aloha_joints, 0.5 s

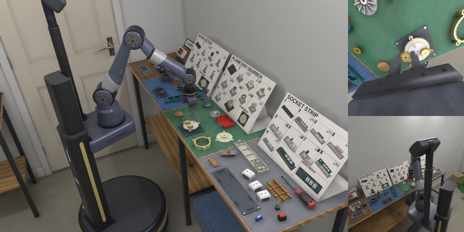R joints 43 39 88 1 53 -14, 396 -309 82, 1 1 -100, -50 -87 -1, 28. Torso joints 524. Base. Camera -597 -1481 1088, 50 67 -55, 77 -64 -8
[0.751, 0.675, 1.535, 0.018, 0.934, -0.240, 0.25, 0.524, 0.000, 0.000, 0.000]

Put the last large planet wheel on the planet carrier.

[0.807, 0.725, 1.486, 0.007, 0.929, -0.295, 0.01, 0.524, 0.000, 0.000, 0.000]
